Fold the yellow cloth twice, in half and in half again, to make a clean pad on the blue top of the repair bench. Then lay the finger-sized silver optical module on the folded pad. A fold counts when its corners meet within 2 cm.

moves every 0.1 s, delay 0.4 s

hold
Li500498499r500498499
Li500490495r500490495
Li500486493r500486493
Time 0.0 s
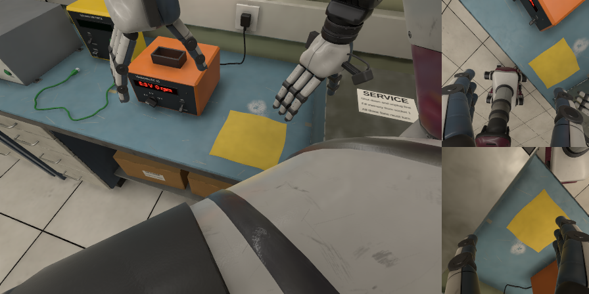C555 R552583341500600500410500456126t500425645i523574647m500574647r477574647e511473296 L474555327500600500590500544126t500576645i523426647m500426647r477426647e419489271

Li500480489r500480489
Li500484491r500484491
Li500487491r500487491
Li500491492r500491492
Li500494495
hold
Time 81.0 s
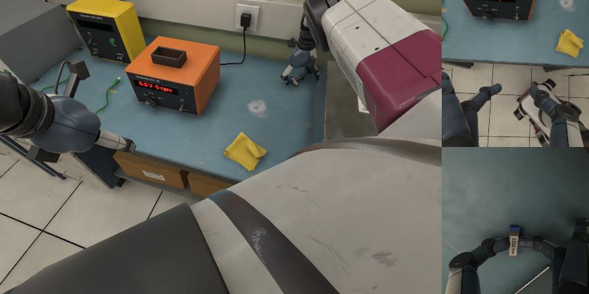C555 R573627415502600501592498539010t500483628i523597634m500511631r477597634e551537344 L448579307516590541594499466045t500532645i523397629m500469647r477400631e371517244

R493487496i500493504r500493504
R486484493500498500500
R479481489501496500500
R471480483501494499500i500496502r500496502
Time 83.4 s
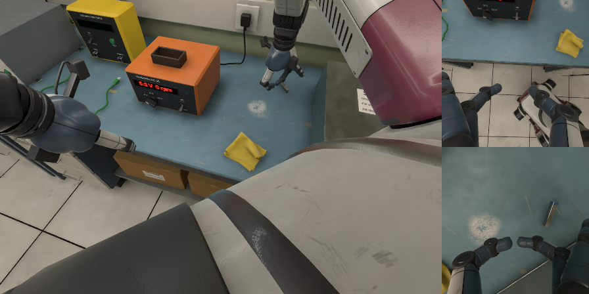C555 R548612392505600504583493555011t500484629i523603629m500513630r477602630e523504331 L448579307516590541594499466045t500532645i523397629m500469647r477400631e371517244

R511510513
R507508508
R503504504
R501501501500500500500
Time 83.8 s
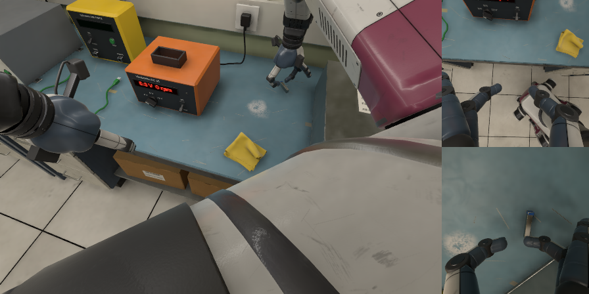C555 R557618402504600502589495546024t500478629i523601631m500520630r477602629e531517338 L448579307516590541594499466045t500532645i523397629m500469647r477400631e371517244

hold
hold
R500501500
R500503500
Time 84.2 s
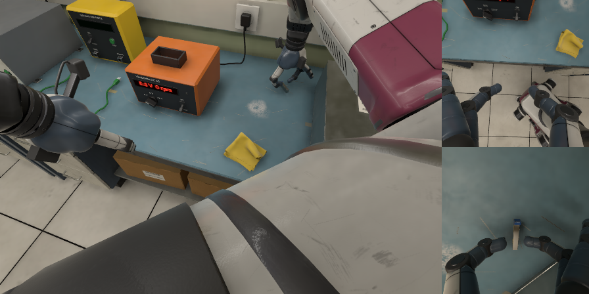C555 R561622406505600502590495544025t500478629i523602629m500520630r477602629e535522340 L448579307516590541594499466045t500532645i523397629m500469647r477400631e371517244

R500505500
R500505501
R500505501
R500505500
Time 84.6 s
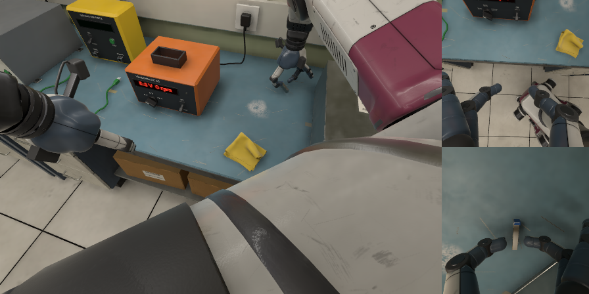C555 R561622406505600502590495544025t500478629i523602629m500520630r477602629e535522340 L448579307516590541594499466045t500532645i523397629m500469647r477400631e371517244

R500505500
R500505500
R500505500
R500504500
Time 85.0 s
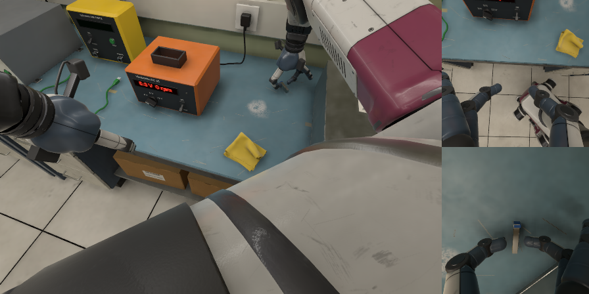C555 R561624406505600502590495544025t500478629i523602629m500520630r477602629e535524341 L448579307516590541594499466045t500532645i523397629m500469647r477400631e371517244

R500504500
hold
hold
Rt500502500m500498500
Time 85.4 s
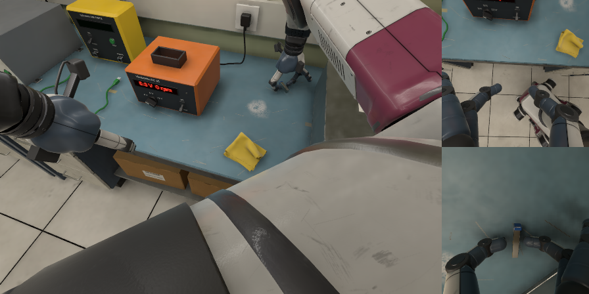C555 R561626406505600502590495544025t500478629i523602629m500520630r477602629e535526341 L448579307516590541594499466045t500532645i523397629m500469647r477400631e371517244

Rt500505500m500495500
hold
Rt500504501m500495500
Rt500503501m500495500
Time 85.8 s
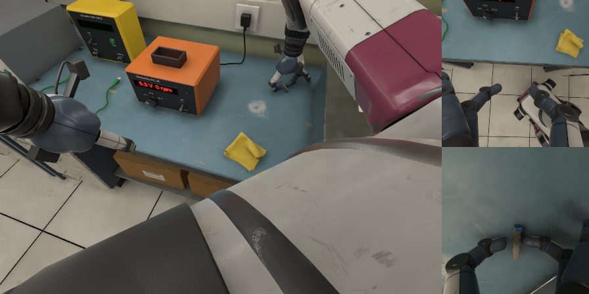C555 R561627406504600502590495544024t500478628i523602629m500520630r477602629e535526341 L448579307516590541594499466045t500532645i523397629m500469647r477400631e371517244

Rm500495500
Rt500503500m500495500
Rt500503500m500495500
Rt500504500m500495500
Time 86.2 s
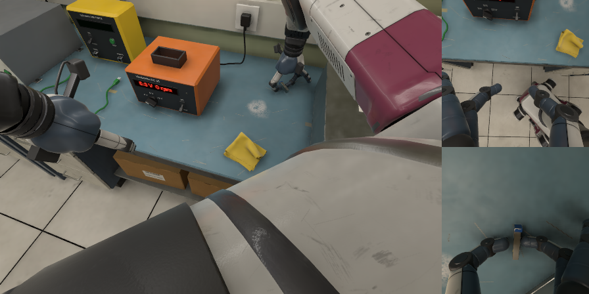C555 R561627406504600502590495544016t500482628i523602629m500516630r477602629e535526341 L448579307516590541594499466045t500532645i523397629m500469647r477400631e371517244

Rt500499500m500499499
Rt500501499i500498502m500497497r500498502
Rt500502498i500494505m500494496r500495505
Rr500494505
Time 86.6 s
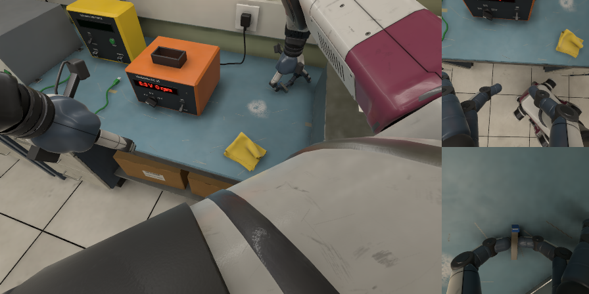C555 R561627406504600502590495544008t500485628i523602629m500510631r477602629e535526341 L448579307516590541594499466045t500532645i523397629m500469647r477400631e371517244

Rt500503499i500494505r500494505
Ri500494505m500495498r500494505
Ri500494505r500493505
Ri500493505
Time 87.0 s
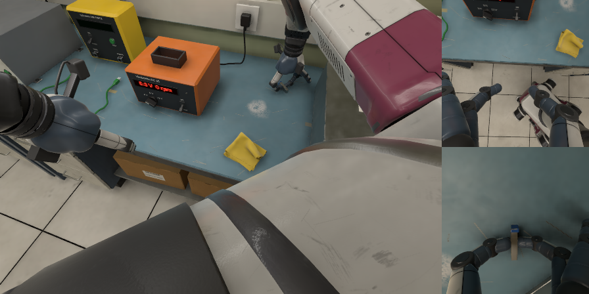C555 R561627406504600502590495544006t500485628i523601631m500509630r477601631e535526341 L448579307516590541594499466045t500532645i523397629m500469647r477400631e371517244

Rt500504499r500494504
R499498500m500494497r500493504
R499494500i500495503r500493504
R499491500i500495503r500493504
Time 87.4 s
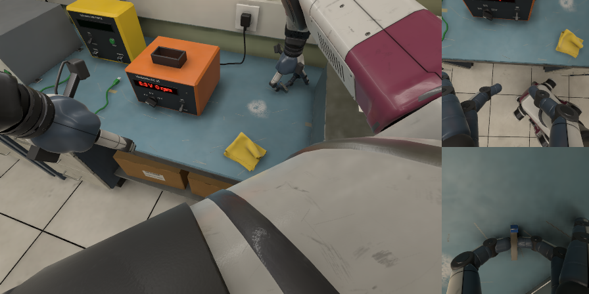C555 R561627406505600502590495544005t500485628i523595636m500508630r477594636e535526341 L448579307516590541594499466045t500532645i523397629m500469647r477400631e371517244

R498490499i500495503r500493504
R495489496500499500500i500495503r500493504
R491488493500498500500
R486486488500496500500
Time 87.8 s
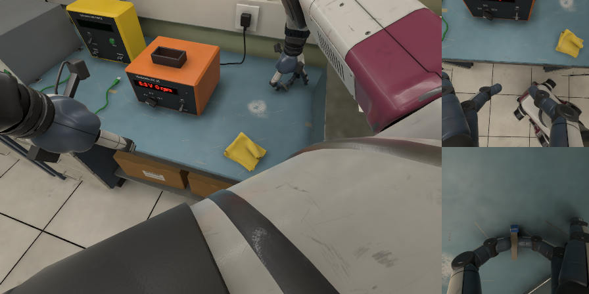C555 R561626406505600502590495544005t500486628i523590639m500509630r477588640e535525341 L448579307516590541594499466045t500532645i523397629m500469647r477400631e371517244

R481485482500495499500
R478485474501494499500
R476487467501492499500
R476489462500492499500
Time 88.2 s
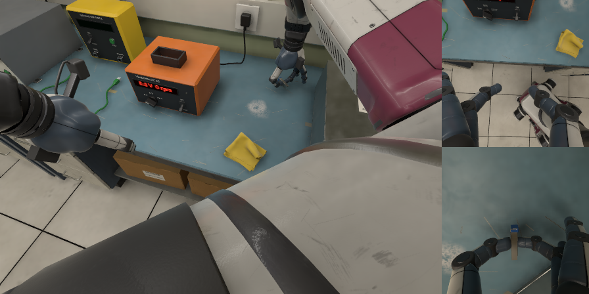C555 R559621404505600503589495545005t500486628i523584643m500509630r477581644e533520340 L448579307516590541594499466045t500532645i523397629m500469647r477400631e371517244

R477491460500492499500
R478493459500492499500
R479495459500493499500e488474478
R479498459500494499500
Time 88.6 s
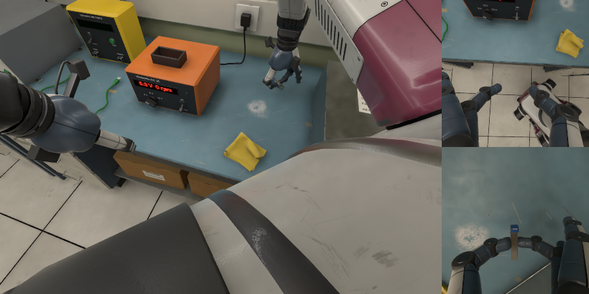C555 R550615394505600505584493553005t500486628i523583643m500509630r477580645e523508333 L448579307516590540594499466045t500532645i523397629m500469647r477400631e371517244

R479500458499494499500
R479501458499494499500e495480481
R479501458500494499500e499480482
R480502458500494500500e497484483
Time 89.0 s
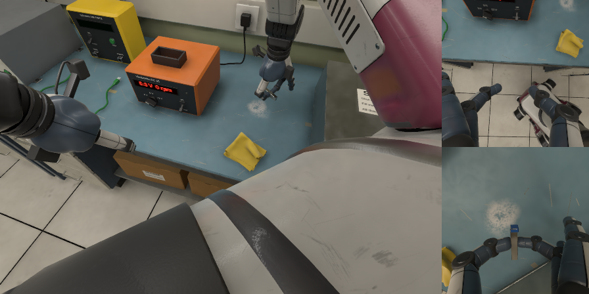C555 R540612377506600507577491563005t500486628i523583643m500509630r477580645e516495323 L448579307516590540594499466045t500532645i523397629m500469647r477400631e371517244

R480503458499495500500e495487484
R480504459499496500500e497489487
R480505460500497500500e496492488
R482508465e494497491
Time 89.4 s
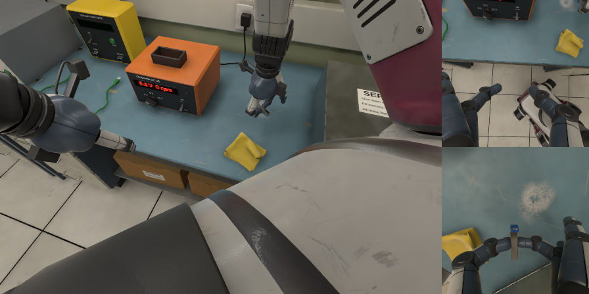C555 R531612359507599508571489569005t500486628i523583643m500509630r477580645e513486314 L448579307516590540594499465045t500532645i523397629m500469647r477400631e371517244

R484512471e494503497
R488514480e496506503
R493513488499500500500e500507508
R497509493e501505507
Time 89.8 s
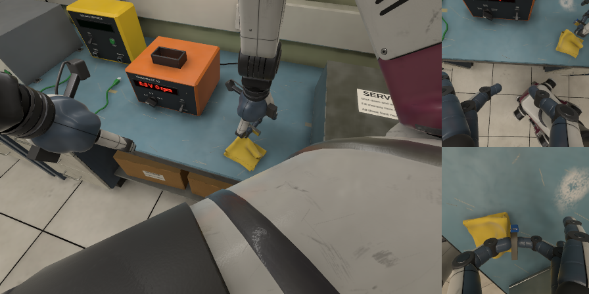C555 R522614342507599509567489574005t500486628i523583643m500509630r477580645e511482308 L448579308516590540594499465045t500532645i523397629m500469647r477400631e371517244

hold
hold
hold
hold
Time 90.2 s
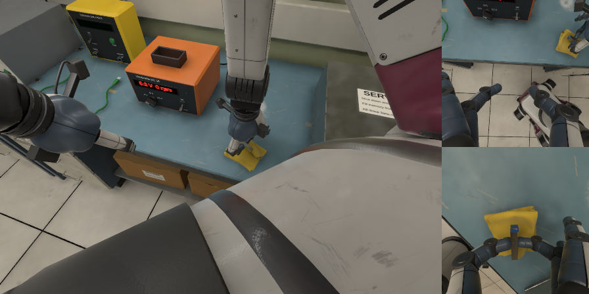C555 R517619332508599509566489574005t500486628i523583643m500509630r477580645e509483308 L448578307516590541594499466045t500532645i523397629m500469647r477400631e371517244

R500502500
R500504500
R500505500
R500505500
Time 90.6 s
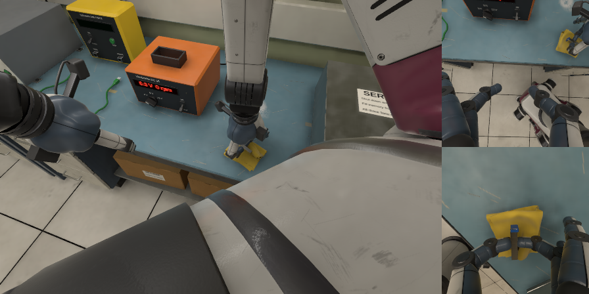C555 R516620331507599508566489574005t500486628i523583643m500509630r477580645e509484309 L448579307516590541594499466045t500532645i523397629m500469647r477400631e371517244

R500505500
R499505500
R499506500
R500506500
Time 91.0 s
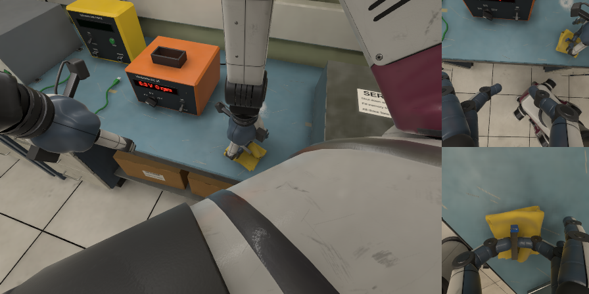C555 R516621331507599508566489574005t500486628i523583643m500509630r477580645e509485310 L448579307516590541594499466045t500532645i523397629m500469647r477400631e371517244

hold
R500501500
hold
hold
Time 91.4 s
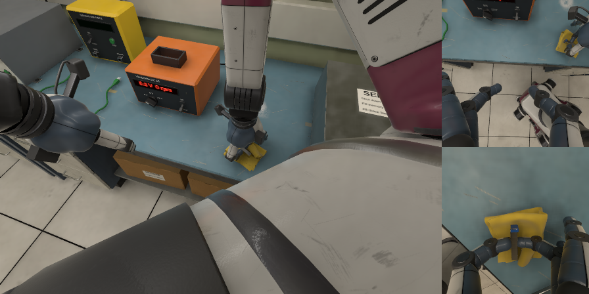C555 R516623331507599508566489574005t500486628i523583643m500509630r477580645e510487312 L448579307516590541594499466045t500532645i523397629m500469647r477400631e371517244

Rm500493496
Rt500508496i500502499m500486492r500502498
Rt500513492m500479485r500503498
Rt500515490i500501499m500477482r500501499
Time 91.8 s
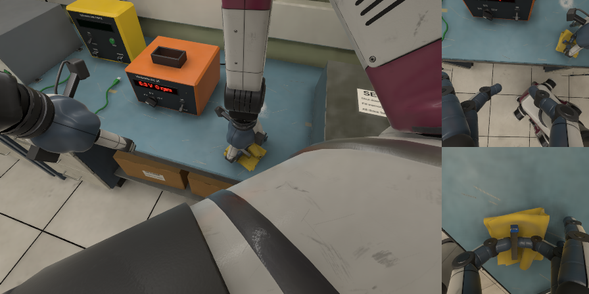C555 R516624331507599508566489574005t500486628i523583643m500509630r477580645e510488313 L448579307516590541594499466045t500532645i523397629m500469647r477400631e371517244

Rt500512492i500502498m500481486r500504498
Rt500503497i500509494m500494494r500512493
R499500499t500495500i500516488m500508500r500514492
Rt500492501i500514490m500512501r500513491
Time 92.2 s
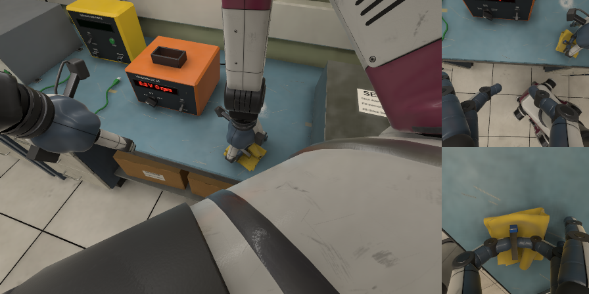C555 R516624331507599508566489574004t500486628i523585642m500508630r477580644e510488313 L448579307516590541594499466045t500532645i523397629m500469647r477400631e371517244

R500500500t500492502i500511492m500513502r500512491
Rm500508501
Rt500498500m500503500r500506495
Rm500499500
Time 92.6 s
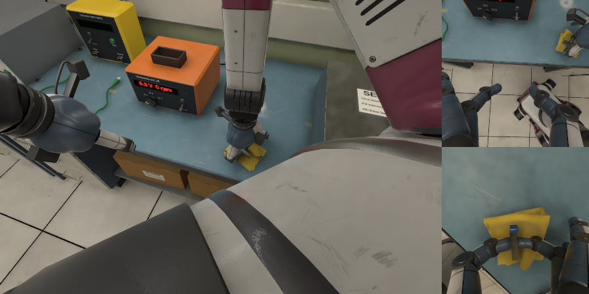C555 R516624331507599508566489574006t500486628i523592637m500509629r477590639e510488313 L448579307516590541594499466045t500532645i523397629m500469647r477400631e371517244

R499499499m500499500
R498499497i500502498
R496498496
R496498495
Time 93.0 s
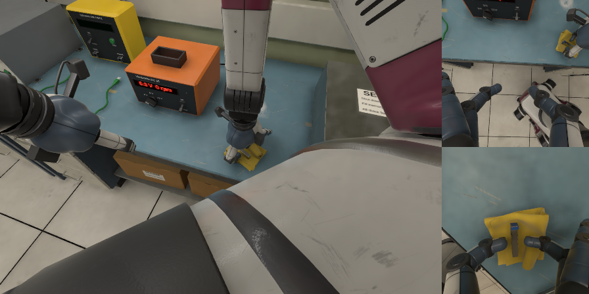C555 R516624331507599508566489574024t500479629i523602630m500521631r477602630e510488313 L448579307516590541594499466045t500532645i523397629m500469647r477400631e371517244

R496499495
R496499495
R496499496
R497498496
